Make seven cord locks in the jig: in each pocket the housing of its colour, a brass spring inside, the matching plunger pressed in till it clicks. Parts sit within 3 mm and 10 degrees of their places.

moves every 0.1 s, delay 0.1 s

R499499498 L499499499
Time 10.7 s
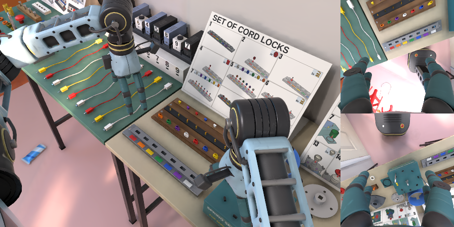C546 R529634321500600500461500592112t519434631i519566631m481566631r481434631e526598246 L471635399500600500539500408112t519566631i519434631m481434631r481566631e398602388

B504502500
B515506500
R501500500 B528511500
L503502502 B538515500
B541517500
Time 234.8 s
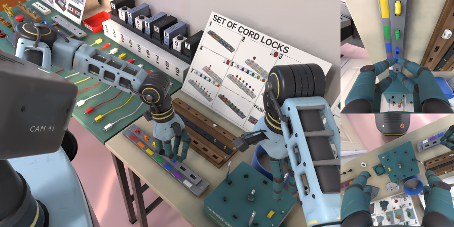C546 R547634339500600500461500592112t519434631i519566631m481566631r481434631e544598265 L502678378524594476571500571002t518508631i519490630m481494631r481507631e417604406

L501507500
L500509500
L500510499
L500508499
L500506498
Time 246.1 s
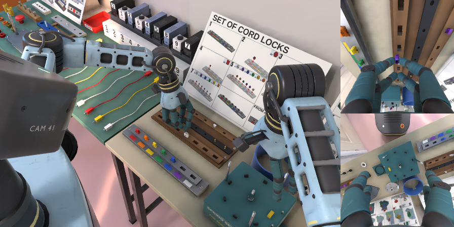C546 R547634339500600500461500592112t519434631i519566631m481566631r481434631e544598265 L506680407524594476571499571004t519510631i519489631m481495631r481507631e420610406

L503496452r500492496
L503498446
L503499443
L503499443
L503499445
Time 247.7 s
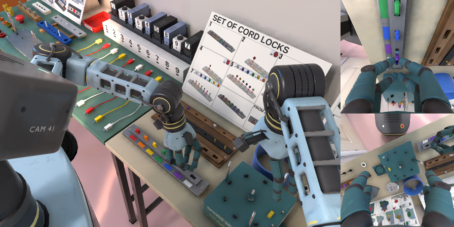C546 R547634339500600500461500592112t519434631i519566631m481566631r481434631e544598265 L509680371524594476571500571004t519510631i519490631m481495630r481507630e423618405

L499510499
L499508499
hold
hold
hold
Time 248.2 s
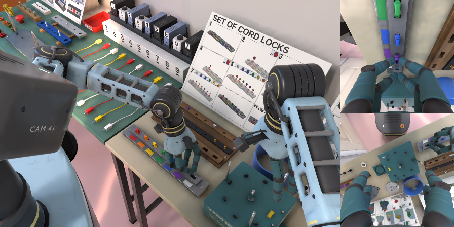C546 R547634339500600500461500592112t519434631i519566631m481566631r481434631e544598265 L509684371524594476571500571004t519510631i519489631m481495630r481507630e423619405

L500500498
hold
hold
L500501499t500487494i500521489m500518490r500482490
L499503499i500522489r500481490
L499503499t500496498i500507497m500506497r500494497
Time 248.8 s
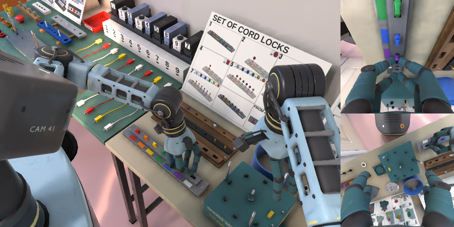C546 R547634339500600500461500592112t519434631i519566631m481566631r481434631e544598265 L509685371524594476571500571003t519509631i519490631m481496630r481506630e423620405

Lt500502500i500498500m500498500r500502500
Lt500504500i500496500m500496500r500504500
Lt500504500i500495500m500496500r500505500
Li500495501m500497500
Lr500502500
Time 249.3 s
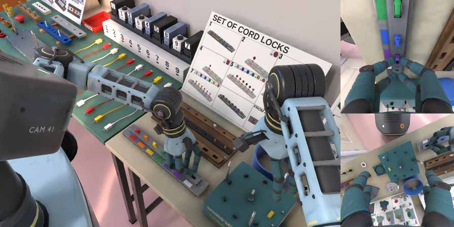C546 R547634339500600500461500592112t519434631i519566631m481566631r481434631e544598265 L509685371524594476571500571008t519513631i519489630m481492630r481510630e423620405

Lt500500501i500495502
L499500499t500499500i500494502
L499493499i500493502
L500485500
L505482504i500498501m500496500r500501500
L511484510t500501500i500502500r500502501
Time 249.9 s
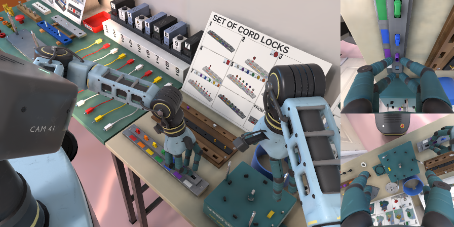C546 R547634339500600500461500592112t519434631i519566631m481566631r481434631e544598265 L509684371524594476571500571014t518513631i519483631m481491630r481512630e423619405

L521490520
L529495528m500498501r500502501
L536498535
L539499538
L541502540m500499500
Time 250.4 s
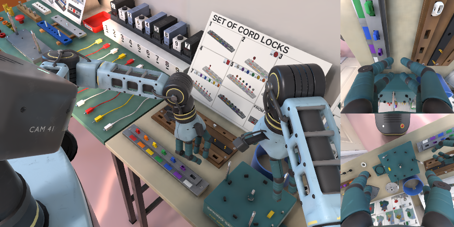C546 R547634339500600500461500592112t519434631i519566631m481566631r481434631e544598265 L518680380524594476571500571013t518514631i519485632m481486631r481514631e429623404

L540506539
L535509534
L529510527
L518507517
hold
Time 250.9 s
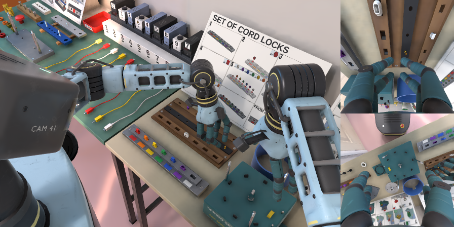C546 R547634339500600500461500592112t519434631i519566631m481566631r481434631e544598265 L533682395524594475571501570013t518514631i519485631m481486631r481514631e444630401

hold
L500500500
hold
hold
L500505500
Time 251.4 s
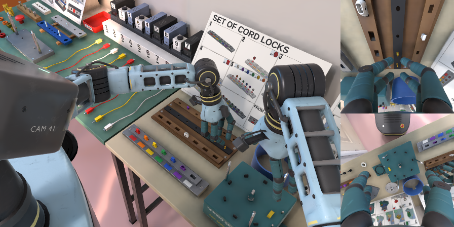C546 R547634339500600500461500592112t519434631i519566631m481566631r481434631e544598265 L536683398524594476571500571013t518514631i519485631m481485631r481514631e446631401

L499510500
L499512500
L499511499
hold
hold
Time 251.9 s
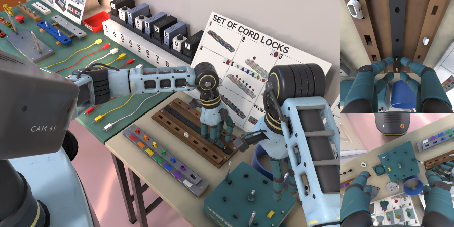C546 R547634339500600500461500592112t519434631i519566631m481566631r481434631e544598265 L536687398524594476571500571013t518514631i519485631m481485631r481514631e446632400

hold
Lt500496500i500506499m500505500r500495500
hold
Lt500496500i500506500m500505500r500495500
Lt500496500i500505500m500505500r500495500
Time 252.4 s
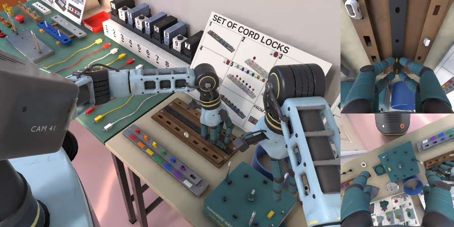C546 R547634339500600500461500592112t519434631i519566631m481566631r481434631e544598265 L536688398524594476571500571005t518511631i519489631m481489631r481510631e446632400

Lt500496500i500504500m500505500r500495500
Lt500499500i500499500m500505500r500495500
Lt500498499i500504498m500503499r500497499
L500500499r500498498
Lt500497499i500506498m500503498r500497498
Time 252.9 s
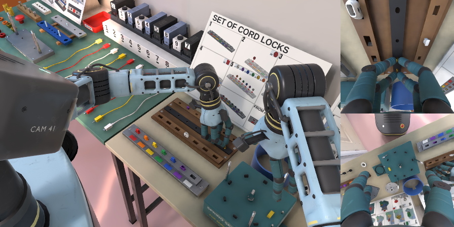C546 R547634339500600500461500592112t519434631i519566631m481566631r481434631e544598265 L536688398524594476571500571003t518509631i519490631m481493631r481507631e446632400

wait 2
L500494499m500503499
L499489499
L497480496
L492476492
L485477484
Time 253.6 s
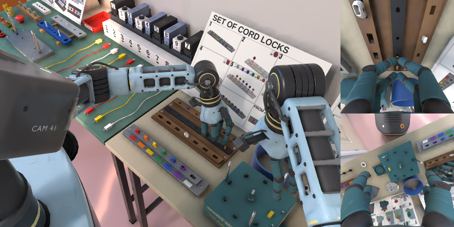C546 R547634339500600500461500592112t519434631i519566631m481566631r481434631e544598265 L535684397524594476571500571001t518509631i519491631m481493631r481507631e446631401

L476481475
L466488465
L458494457
L453498452
L452499451
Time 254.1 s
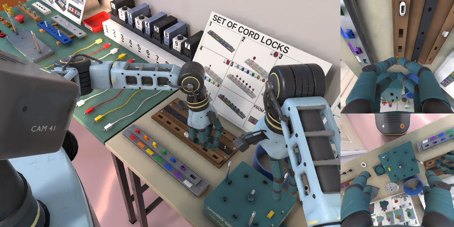C546 R547634339500600500461500592112t519434631i519566631m481566631r481434631e544598265 L524678386525594477570499571001t518509631i519491631m481493631r481507631e435626404

L457500456
L466500465
L478501478
hold
L495500495
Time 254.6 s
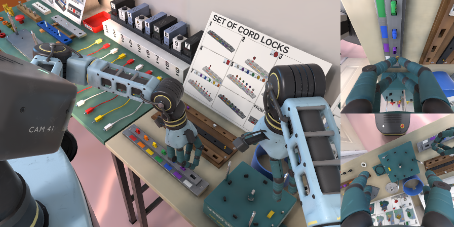C546 R547634339500600500461500592112t519434631i519566631m481566631r481434631e544598265 L510678372525594477570499571001t518509631i519491631m481493631r481507631e423618405

hold
hold
hold
L499504499t500496498i500506498m500505498r500495498
L499508499
L499510499
